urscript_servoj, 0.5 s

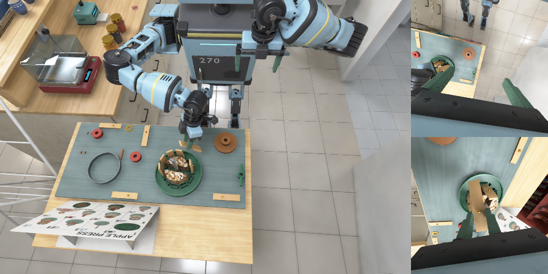R joints 121 23 -104 100 85 -88 140, 504 -114 211, 28 -21 -94, 88 45 17, 27. L joints 138 29 -74 97 126 -115 81, 344 124 479, 0 0 -100, 0 100 0, 110. Torso joints 491. Base. Camera 898 24 1051, -45 -7 -89, -8 100 -4
servoj([2.1181, 0.4031, -1.8183, 1.7474, 1.4912, -1.5308, 2.4522]) # right
rq_move(193) # right
servoj([2.4027, 0.5001, -1.2850, 1.6852, 2.2074, -2.0125, 1.4105]) # left
rq_move(0) # left
set_torso([0.491])
set_base([0.000, 0.000, 0.0000])

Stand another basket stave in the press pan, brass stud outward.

servoj([2.1130, 0.0968, -2.1077, 1.7416, 1.1767, -1.6781, 2.4541]) # right
rq_move(255) # right
servoj([2.4088, 0.4996, -1.2821, 1.6844, 2.2098, -2.0147, 1.4129]) # left
set_torso([0.489])
